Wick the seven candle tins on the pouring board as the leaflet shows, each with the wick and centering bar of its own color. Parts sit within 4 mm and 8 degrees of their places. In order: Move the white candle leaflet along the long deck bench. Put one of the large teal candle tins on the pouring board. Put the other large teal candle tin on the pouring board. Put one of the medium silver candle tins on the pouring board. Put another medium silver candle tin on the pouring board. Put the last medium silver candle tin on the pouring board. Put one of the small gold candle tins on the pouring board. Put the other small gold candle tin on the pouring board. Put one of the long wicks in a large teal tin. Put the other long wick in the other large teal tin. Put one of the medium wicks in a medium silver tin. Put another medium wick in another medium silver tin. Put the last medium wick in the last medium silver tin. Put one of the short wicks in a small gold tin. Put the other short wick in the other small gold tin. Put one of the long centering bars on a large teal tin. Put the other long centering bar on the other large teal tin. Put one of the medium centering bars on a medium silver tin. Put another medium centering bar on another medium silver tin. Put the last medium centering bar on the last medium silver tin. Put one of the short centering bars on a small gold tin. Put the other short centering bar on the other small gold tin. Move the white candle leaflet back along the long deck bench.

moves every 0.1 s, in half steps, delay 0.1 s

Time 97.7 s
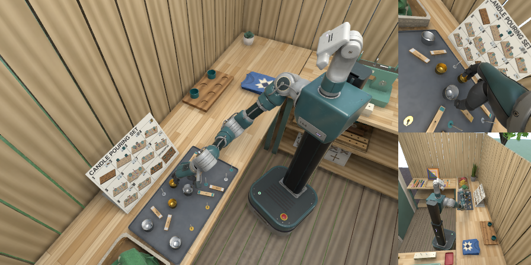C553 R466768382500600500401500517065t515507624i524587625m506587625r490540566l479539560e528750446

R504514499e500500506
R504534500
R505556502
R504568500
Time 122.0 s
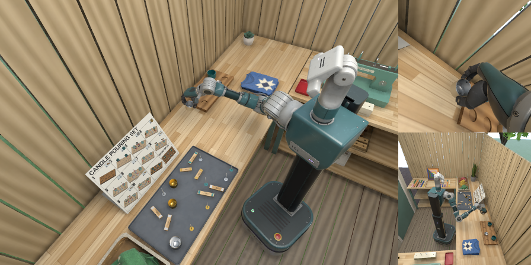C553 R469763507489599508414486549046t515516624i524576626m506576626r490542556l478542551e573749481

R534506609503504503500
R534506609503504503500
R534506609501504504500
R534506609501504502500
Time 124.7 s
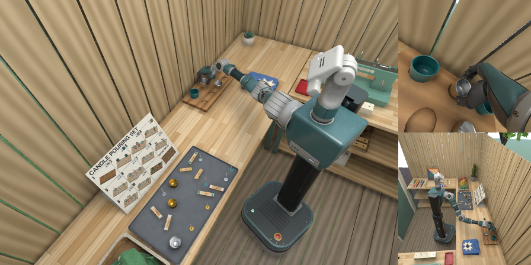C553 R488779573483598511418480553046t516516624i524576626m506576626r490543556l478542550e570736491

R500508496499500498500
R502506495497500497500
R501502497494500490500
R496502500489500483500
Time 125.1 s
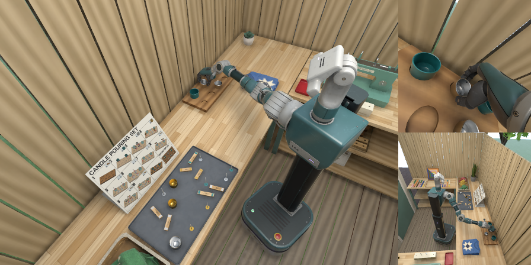C553 R489781572484598510417482553046t516516624i524576626m506576626r490543556l478542550e569737491

R491506504487500477500
R488508503487500477500
R494502500492500484500
hold
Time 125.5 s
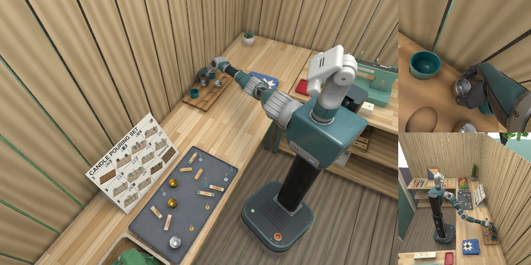C553 R487783573499600501416499554046t516516624i524576626m506576626r490543556l478542550e561729495

R503498497
R500498496
hold
Rt500504500i500498500m500498500
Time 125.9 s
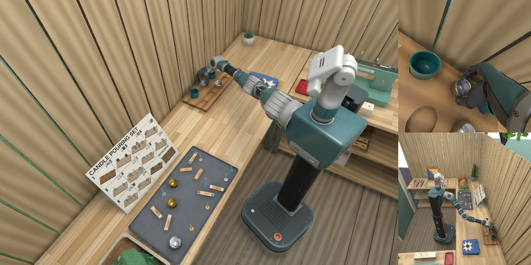C553 R487783573500600500416500554046t516516624i524576626m506576626r490543556l478542550e559728496

Rt500501500i500501500m500500501
Rt500499500m500501500
Rt500499500i500502500m500502500
Rt500498500i500502500m500502499
Rt500497500i500503500m500503500
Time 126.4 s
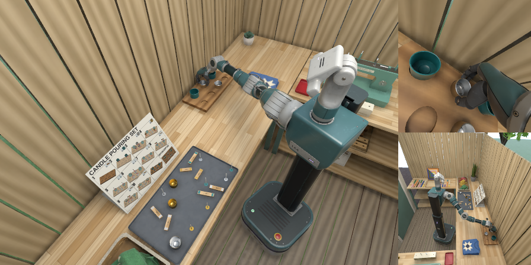C553 R487783573500600500416500554049t516514624i524578626m506578626r490543556l478542550e559728496

Rt500494500i500507500m500507500r500498504l500498503
Rt499495500m500506500r500499503l500499503
Rr500498507l501498506
Rr500500504l501499503
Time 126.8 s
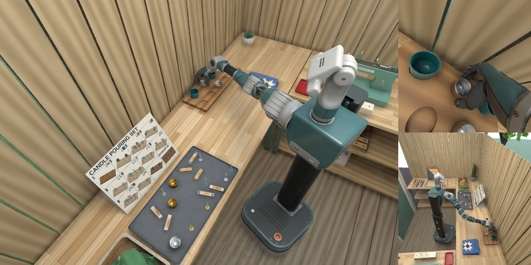C553 R487783573500600500416500554061t515509625i524585626m506585626r490542559l478541553e559728496

R501486491r500500504
R500464483r500500502l500500502
R495450459t500499500i500502500m500502500r500500502
R490448425r500500502
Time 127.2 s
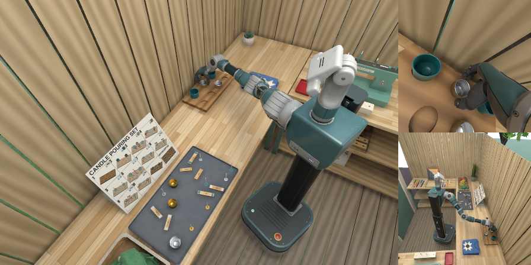C553 R487778571500600500416500554063t515508625i524585626m506585626r490541564l478539557e561728496

R487460396500498500500l501500502
R484472384498496501500r500499501
R483486380497494499500
R482494378497492499500
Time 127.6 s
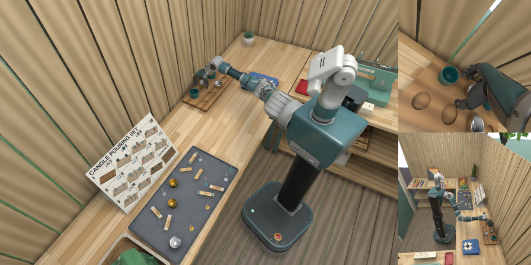C553 R484771548500600501415500552065t515507625i524587626m506587626r490541566l479539559e575735492

R482496378498490501500
R482496378498490501500
R482496378498488501500e513518484
R482498378499488498500
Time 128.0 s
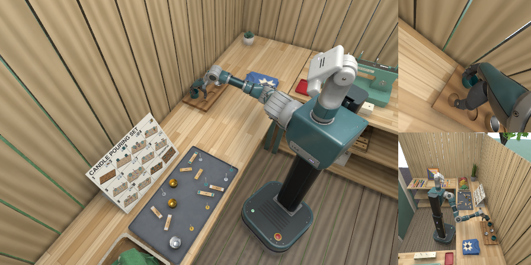C553 R481770527500600501412500547065t515507625i524587626m506587626r490540566l479539559e579740488

R485498379499488498500
R482496378498488501500
R483494380498488501500
R483496380498488501500
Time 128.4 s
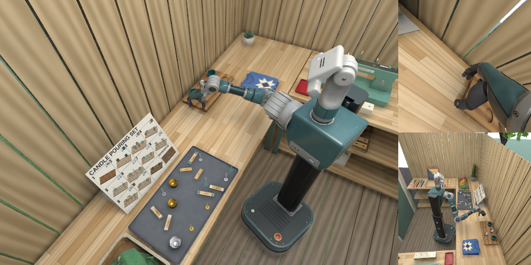C553 R478770503499600501408499540065t515507625i524587626m506587626r490540566l479539559e581744485

R483496380499488498500
R485496379499488498500
R483494380500488500500
R485496379498488501500e462512491
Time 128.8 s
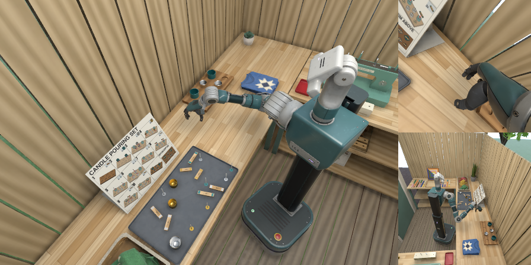C553 R475769479500600501405500532065t515507625i524587626m506587626r490540566l479539559e578747482

R485496379498488501500e456510492
R485496379499488498500
R483494380500490500500
R483494380500488500500
